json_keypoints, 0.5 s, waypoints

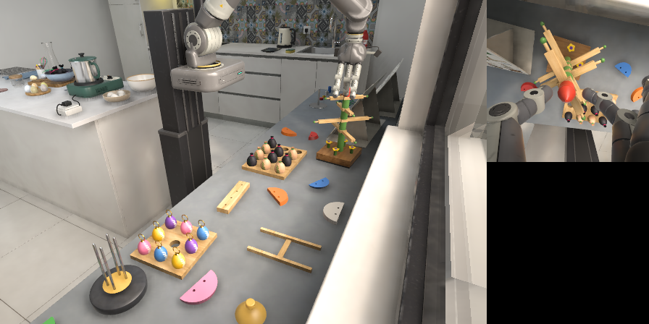R 592 209 1112, 0 0 -100, 11 -99 0, 46, tips 0 -36 175, 30 114 165, 0 33 178, -30 114 165. Base. Camera 840 -1044 1451, -45 76 -48, 87 49 -3
{"arm": {"points": [591.8, 208.7, 1231.5, 588.1, 241.5, 1111.5, 595.5, 175.7, 1111.6], "thumb": [0.0, -36.3, 175.4], "index": [30.3, 114.3, 165.4], "middle": [0.0, 33.2, 177.9], "ring": [-30.3, 114.3, 165.4]}, "base": [0.0, 0.0, 0.000]}

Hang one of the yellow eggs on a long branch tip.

{"arm": {"points": [589.9, 206.2, 1283.6, 586.4, 238.9, 1163.7, 592.9, 173.3, 1163.6], "thumb": [0.0, -36.0, 175.3], "index": [30.3, 124.3, 157.6], "middle": [0.0, 33.8, 177.9], "ring": [-30.3, 124.3, 157.6]}, "base": [-0.1, 0.0, 0.000]}
